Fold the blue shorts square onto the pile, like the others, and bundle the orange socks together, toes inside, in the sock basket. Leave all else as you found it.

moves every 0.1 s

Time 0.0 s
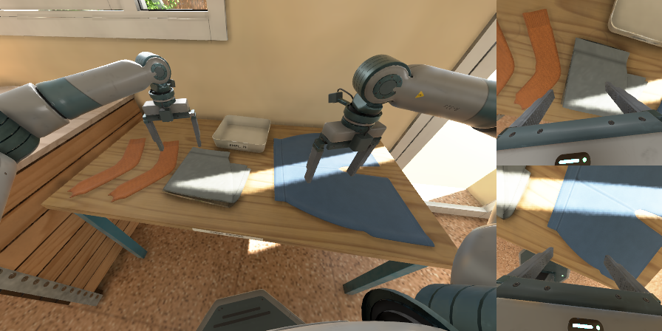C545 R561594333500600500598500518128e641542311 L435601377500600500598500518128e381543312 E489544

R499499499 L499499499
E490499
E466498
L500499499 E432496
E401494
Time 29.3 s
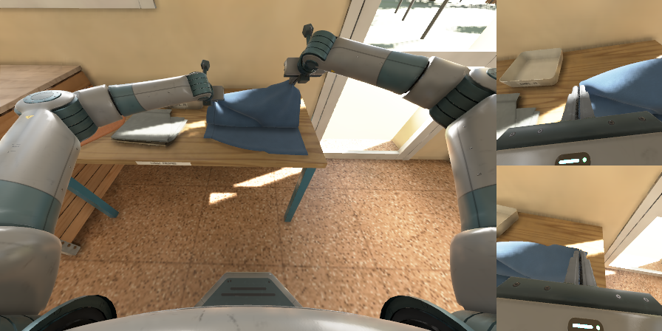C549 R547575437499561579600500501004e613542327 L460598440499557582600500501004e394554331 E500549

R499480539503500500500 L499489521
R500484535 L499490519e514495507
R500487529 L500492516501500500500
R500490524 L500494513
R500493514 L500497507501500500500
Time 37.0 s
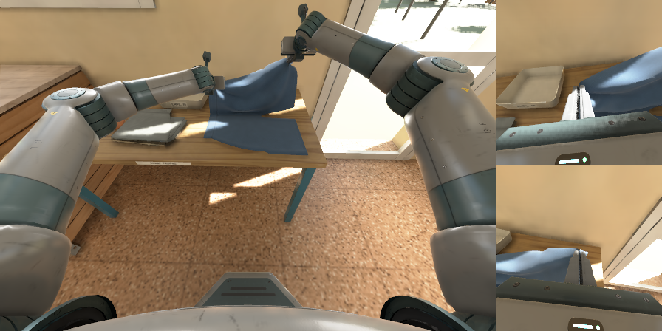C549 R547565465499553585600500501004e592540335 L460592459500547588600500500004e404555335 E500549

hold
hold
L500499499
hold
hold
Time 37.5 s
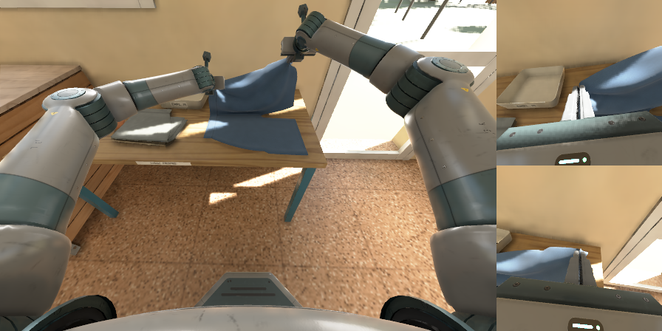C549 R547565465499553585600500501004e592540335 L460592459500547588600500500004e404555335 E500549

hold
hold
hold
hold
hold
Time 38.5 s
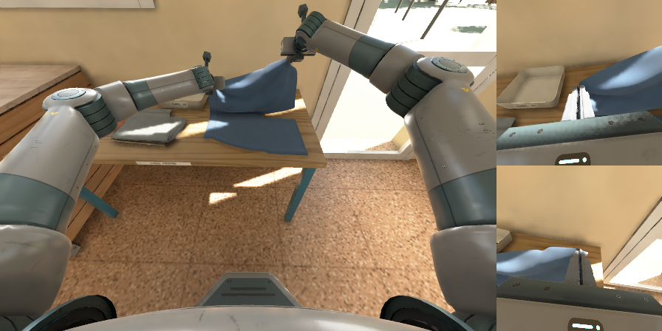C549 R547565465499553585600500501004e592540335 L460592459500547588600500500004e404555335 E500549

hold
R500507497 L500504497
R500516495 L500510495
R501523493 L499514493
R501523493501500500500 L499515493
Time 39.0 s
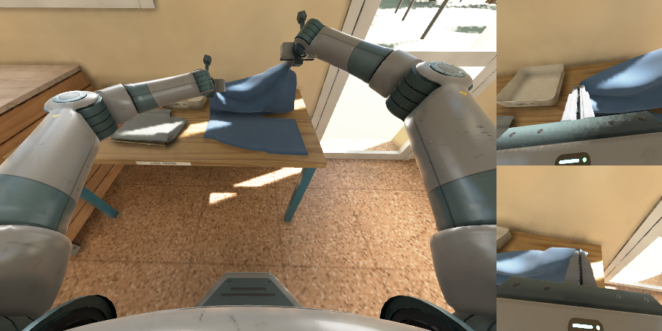C549 R547570464500553585600500500004e594543335 L460595458500547588600500501004e403557335 E500549

R501523492 L499513493e500507500
R501522492 L500512493
R501521492 L500511492
R501521492 L500511491
R501521492 L500510492
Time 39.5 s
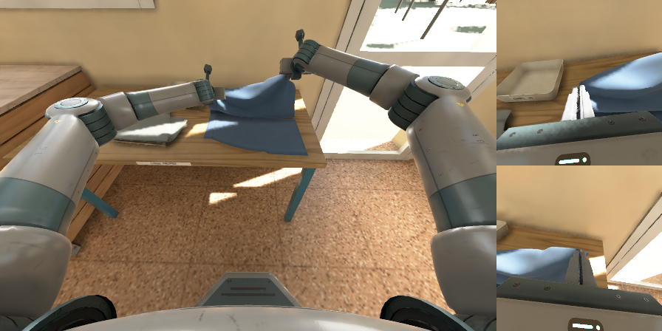C549 R547581461499553585600500501004e598549334 L459602455500547588600500500004e401560334 E500549

R501520492 L499509492
R501520491 L499509491
R501518489 L499509490
R501518485499500500500 L499510488
R501519481 L500509486
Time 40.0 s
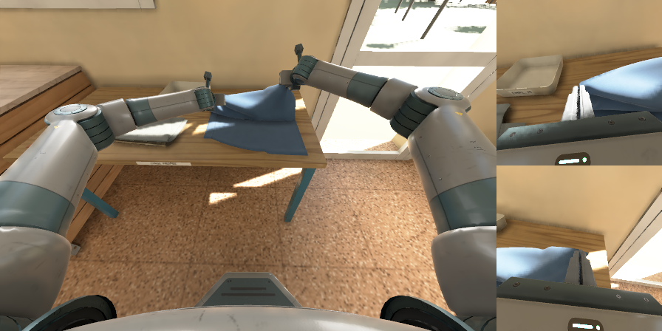C549 R548590457499553585600500501004e602554333 L459607451500547588600500500004e398563333 E500549

R501520476 L500509484
R501520471499500500500 L500509483e493505496
R501520467 L499510481
R501520465499500500500 L500510480
R500519463499500500500 L500509479
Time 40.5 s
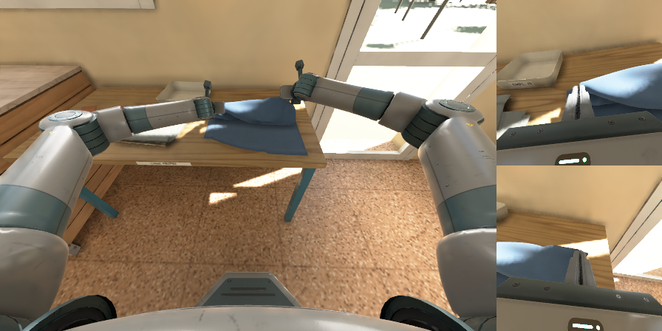C549 R548599446499554584600500501004e611559328 L459611445500547588600500500004e394566331 E500549

R500519461 L500509479
R500519459498500500500 L500508478
R500518457 L500509477e494507496
R500517457 L500508478e494506496
R500516458499500500500 L499507479e494505496
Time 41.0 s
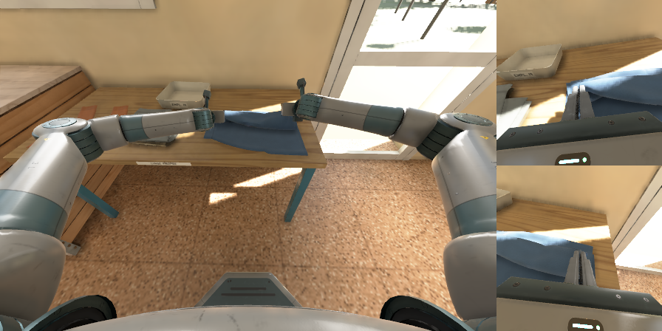C549 R548608426499555583600500501004e620564323 L459616434500547588600500501004e390569328 E500549

R499515460 L500506481e494504496
R499514463499500500500 L500506483
R499512465 L500506484
R500511467499500500500 L500505485
R499510468498500500500 L500504487
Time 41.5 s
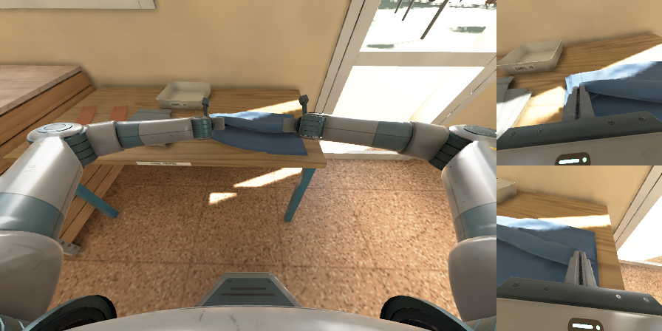C549 R548615410499556583600500501004e625568318 L459619427500547588600500501004e387571326 E500549

R499508471 L500503489
R499505480 L500502493
R500503489
L500499498
R500499499
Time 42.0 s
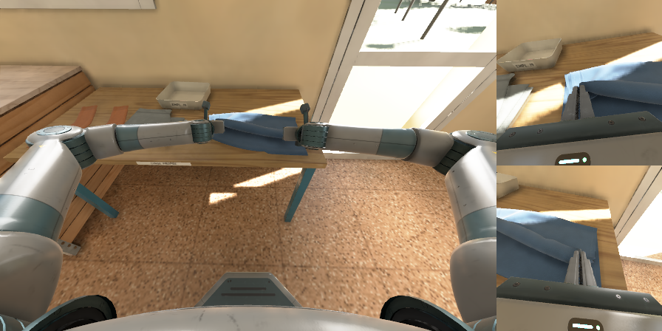C549 R548618402499557582600500501004e627569316 L459620424500547588600500500004e386572325 E500549

hold
hold
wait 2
R500500496 L499499497
R500501494 L499500495
R500502491 L499501492
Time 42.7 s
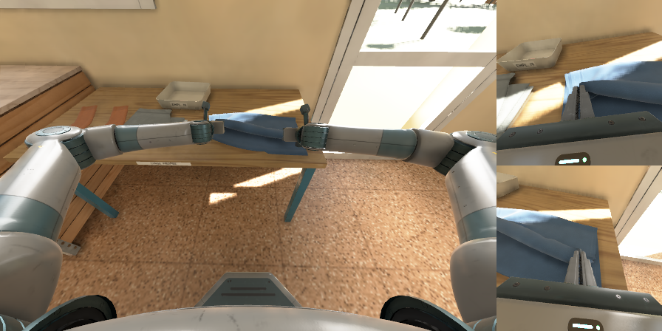C549 R548618401499557582600500501004e628570316 L459621423500547588600500500004e385572325 E500549

R500503490499501499500 L499501491
R500503488 L499501491
R500503488 L499501491
R500502489499500500500 L499501491
R501502491 L499500492
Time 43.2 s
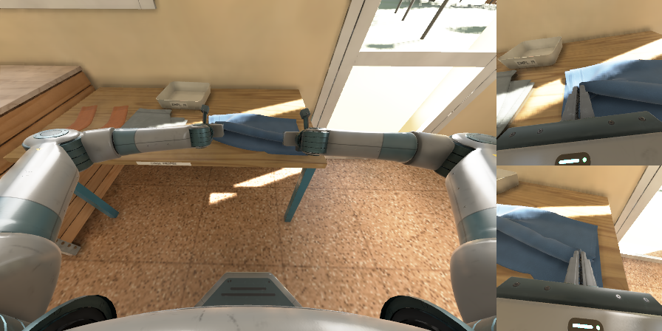C549 R548620396500558581600500501004e628571315 L459621419500547588600500500004e384574324 E500549

hold
hold
hold
R500499499
L500499499
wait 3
R500499499500500500540 L500499499500500500540
R500499499500500500540 L500499499500500500540
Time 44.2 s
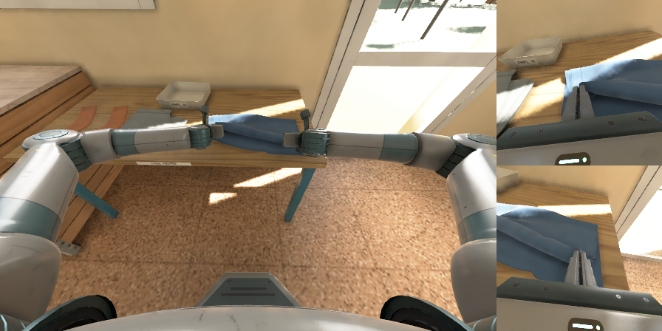C549 R548620395499559581600500501007e628571315 L459622419500547588600500500013e383574323 E500549

R500499499500500500540 L499499499500500500540
R500499499500500500519 L500499499500500500513
hold
hold
hold
hold
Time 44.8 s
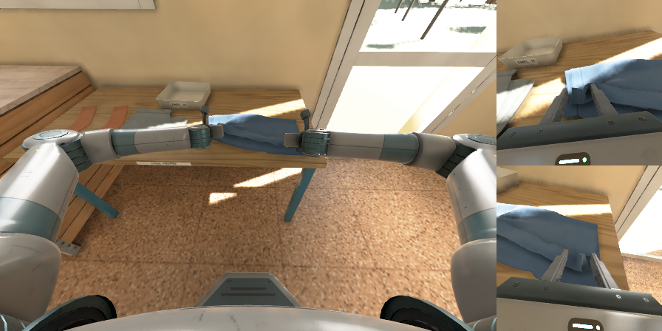C549 R548620395499559581600500501056e628571315 L459622419500547588600500500056e383574323 E500549

R500498497e500496501 L499498497
R500495489498500500500 L499495489498500500500e498493500
R501492481496500500500 L499492480496499500500e494488499
R502489473493500500500 L499488472494499500500
R502487471491500500500 L498487470492500500500
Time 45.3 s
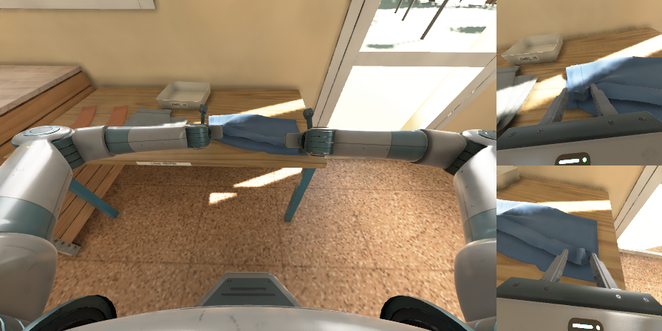C549 R548618388499563577600500501056e630567314 L459619411499551586600500501056e382571323 E500549

R500484473489500500500 L497483473489500500500
R499482477488500500500 L496482477486500500500
R498482481486500500500 L496479482484500500500
R498481485485500500500 L497478484483500500500
R497480488484500499500 L498477487483500500500
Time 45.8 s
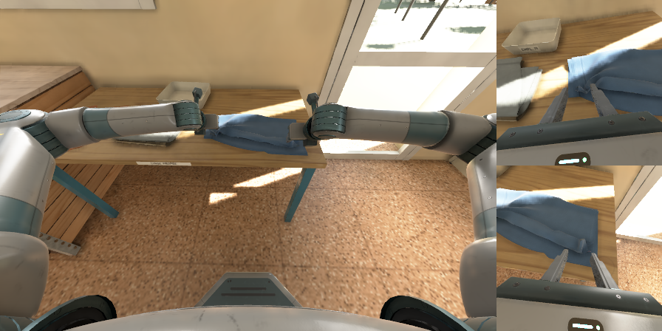C549 R548610380499577563600500501056e631558315 L457611402499569572600500501056e378560322 E500549

R498480490484500499500 L498477490483500500500e504470505
R498480493484500500500 L498478493483500500500
R497480496485500500500 L497479495483500500500
R497481500485500500500 L497480497483500500500
R496481503485500500500 L497480500483500500500
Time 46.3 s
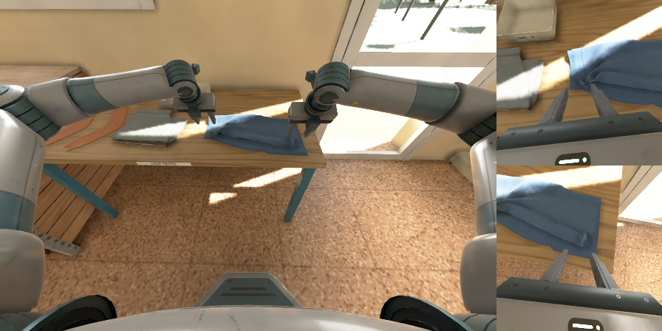C549 R547602378500590543600500501056e627549318 L456602400499585552600500501056e381549324 E500549

R495483506486500500500 L497481501485500500500
R495484507488500500500 L497483502486500500500
R496487507490500500500 L498487503489500500500
R497489506492500500500 L498489503491500500500
hold
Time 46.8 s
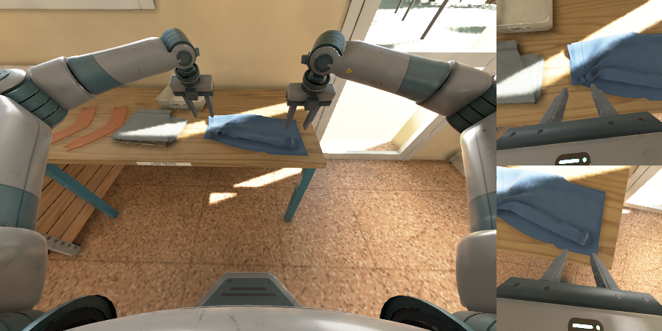C549 R545596381499596526600500501056e620543323 L455596402500594535600500501056e387543327 E500549

hold
hold
hold
B504500500
B512500500
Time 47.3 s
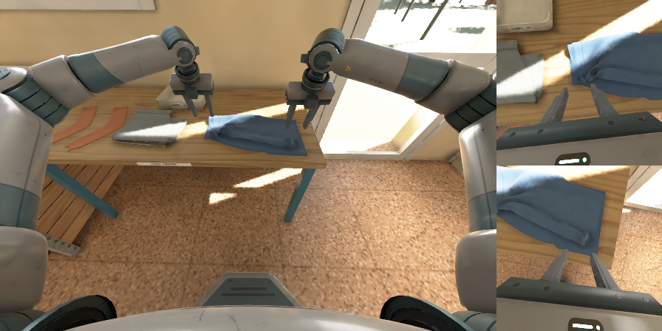C549 R545596382499596526600500501056e619543323 L455595402500594534600500501056e388542328 E500549

B523500500
B533500500
B541500500
B546500500
B549500500
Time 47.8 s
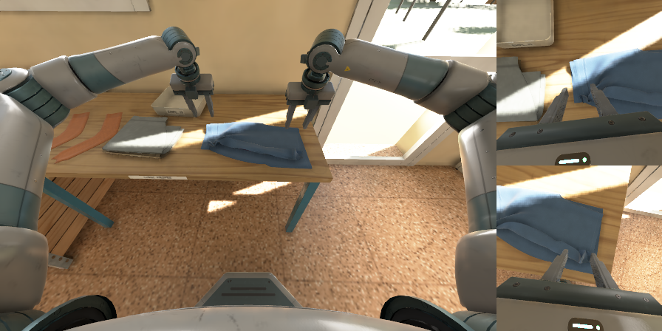C549 R545596381499597526600500501056e619543321 L455596402500594534600500501056e388542325 E500549

B549500500
B546500500
B541500500
B535500500
B526500500
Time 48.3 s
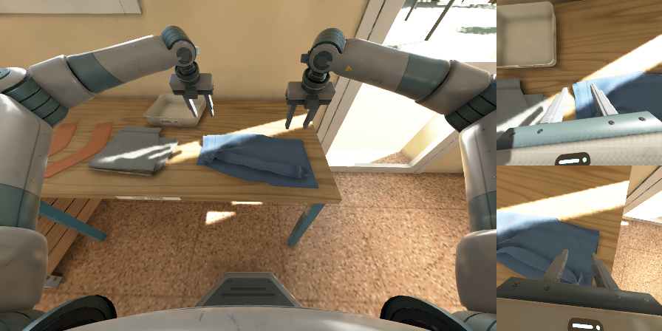C549 R545596381499597526600500501056e619543321 L455596401500594534600500501056e387542325 E500549

B515500500
hold
hold
hold
hold
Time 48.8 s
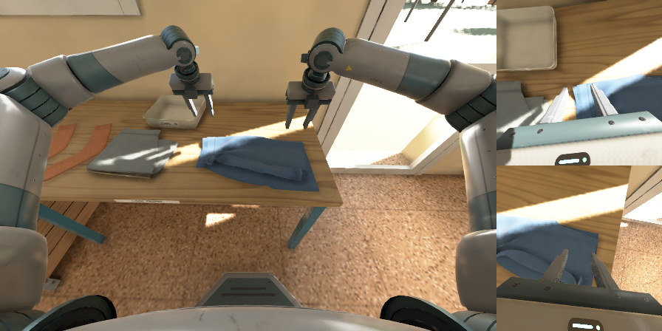C549 R545596381499596526600500501056e619543323 L455595402500594534600500501056e387542328 E500549

hold
hold
hold
hold
R499502498499501500540 L507500497498500498460
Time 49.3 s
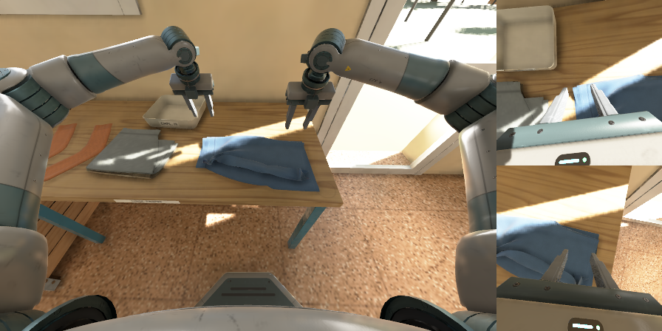C549 R545596381499597526600500501056e619543323 L455596402500594534600500501051e388542328 E500549

R497506496499502500540 L516502496496501495460
R495510494498502500535 L525504495494501492465
R494512493497503500500 L530506494493502490500
R492514492496504501500 L536508492492502488500
R491516491496504501500 L539510491491502487500
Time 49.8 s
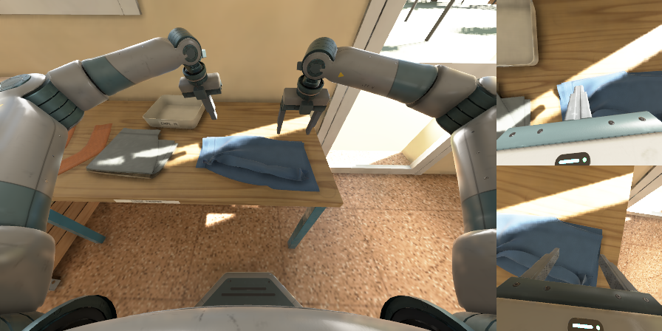C549 R542601379500598522600501496100e617545324 L467599399514596524599486499000e392546330 E500549

R491517490496504500500 L542512491490502486500
R491518490496504500500 L543512492490503486500e519518509
R491518490496505500500 L543514492490503486500e520519509
R491518490496505501500 L543514492490503485500
R491517490496505501500 L543516491490502485500
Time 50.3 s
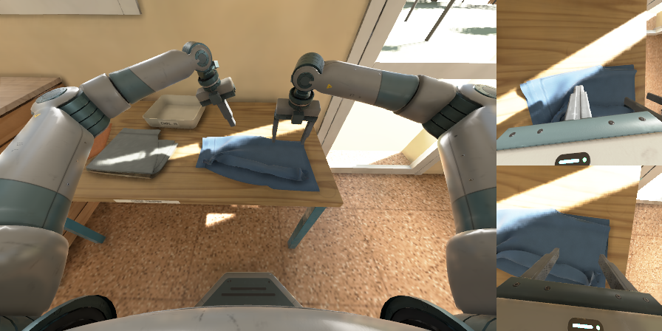C549 R538610375501599515599501489100e614549327 L487605396535593507594465499000e400554334 E500549

R490518490496504501500 L543516492490502486500
R490517490496504500500 L542518493492502489500
R490518489496504500500 L540520494494502491500
R491517489496505500500 L539522495496503493500
R491517490496505501500 L538524495497502493500
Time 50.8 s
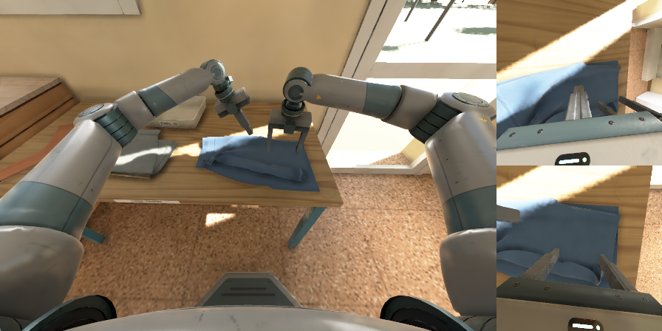C549 R534618370501600509598500482100e611554329 L505614393549587495587451500000e410565337 E500549

R492515491496504501500 L535524496497502494500e525520503
R493514492496503501500 L531523496497502494500e523518502
R494512493497503500500 L525519497498502495500
R495509494498503500500 L520516497498501496500
R496505496 L513509498
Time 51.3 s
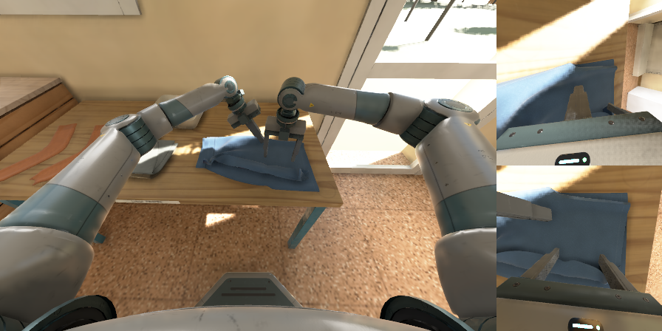C549 R531624368501600504597500477100e608558330 L517624392555583490583445500000e420573338 E500549

hold
hold
hold
R500503499499500500500 L499503499
R500508500 L499507499
R500512500498500500500 L499511499
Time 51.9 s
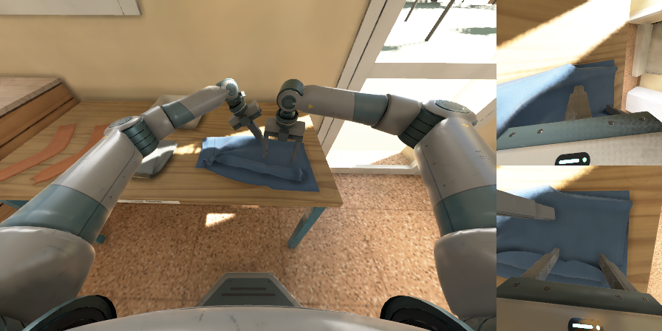C549 R531625367501600503597500476100e608559330 L518625392556582490583444501000e421575338 E500549

R499513500498500501500 L500512499
R499513500498500501500 L500512499
R500511500 L500511499
R500507500
L499503499
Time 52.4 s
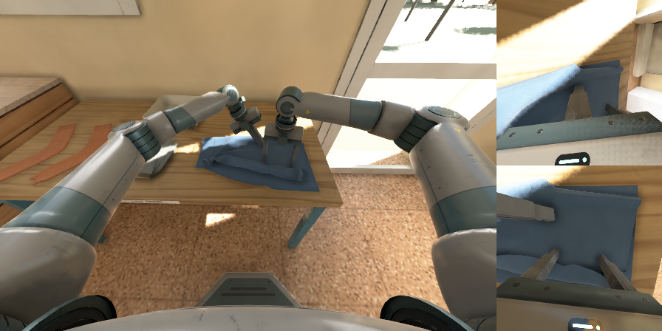C549 R531632368500600500597500476100e607563330 L518631392556582490583444501000e422577337 E500549

hold
hold
R500499496
R500499492
R501498487
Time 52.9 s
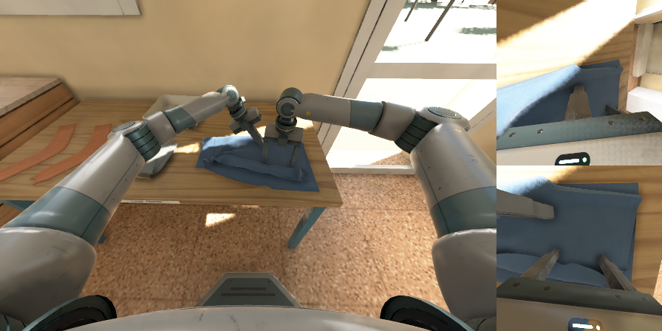C549 R531632366500600501597500476100e608563330 L518631392556582490583444501000e421578337 E500549

R502498484
R503498482499499500500
R503499481
R503499481
R502499480500499500500
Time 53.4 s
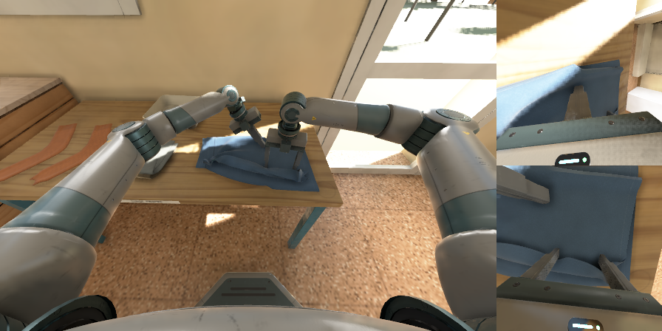C549 R532631358500600500597500477100e611563328 L518631392556582490583444501000e421578337 E500549

R503499481500498500500
R503499481
R503499481
R503499482500499500500
R503499485
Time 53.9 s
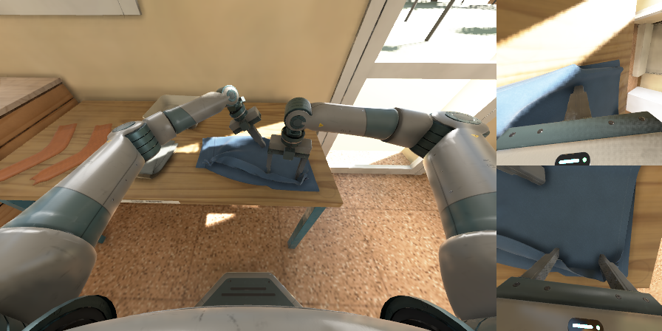C549 R534631350500600501598500480100e615563326 L518631392556582490583444501000e421578337 E500549

R502499488
R501500492
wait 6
R499499499
hold
hold
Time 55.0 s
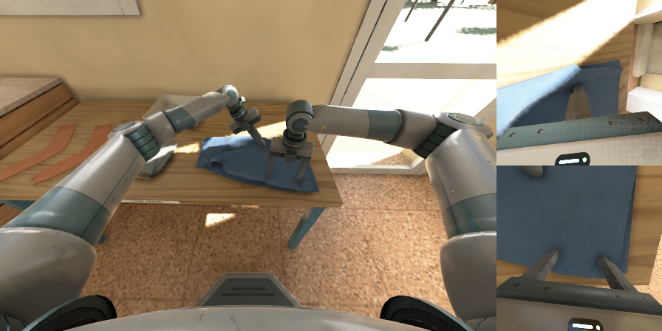C549 R534631348500600500598500480100e616564325 L518631392556582490583444501000e421578337 E500549

R499492499500503500490 L498494499500502503540
R499485499500507500490 L495487500501504505540
R499480499500509500490e499487502 L491485502501506507540
R499480499500510500471 L489484503501506507521
R499480499500510500500 L487483503501506507500
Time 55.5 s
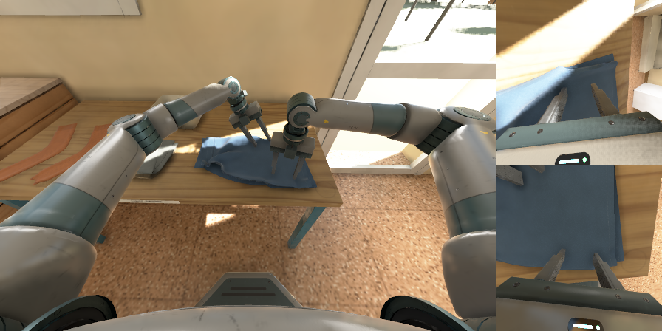C549 R534626348500600500596500470061e616560325 L516626393550586488586449495060e424572339 E500549

R499481498500510500500 L487480502502506507500
R499482498500510500500 L485480502502506507500
R499484499500510500500 L484482504502506507500
R498485499500510500500 L483484504502506507500
R498485499500510500500 L482486504502507507500
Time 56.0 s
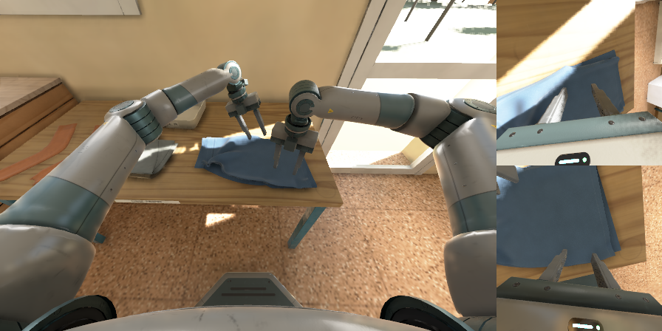C549 R534619347500600500590501457061e616556326 L511619395541590487590458486060e427564340 E500549

R497486499500514500500 L480487504503511507500
R497488498500517500500 L477487505505516506500e509483503
R496489499500520500500 L473488506506519506500e506483502
R495489499500521500500 L469488507506520506500e502484500
R493489499500521500500 L465489507506521506500e500486500
